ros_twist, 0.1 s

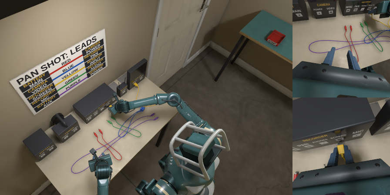R 666 -2 51, 61 0 -79, -1 -100 0, 19. L 433 303 160, 56 -27 -79, -44 -90 0, 38. Base. Camera 89 465 1316, 30 -46 -83, -74 -67 10

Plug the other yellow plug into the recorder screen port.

right_twist: {linear: {x: 0.029, y: -0.010, z: -0.001}, angular: {x: 0.00, y: 0.00, z: 0.00}}
right_gripper: {position: 0.000}
left_twist: {linear: {x: 0.000, y: 0.000, z: 0.000}, angular: {x: 0.00, y: 0.00, z: 0.00}}
left_gripper: {position: 0.038}
cmd_vel: {linear: {x: 0.000, y: 0.000}, angular: {z: 0.00}}
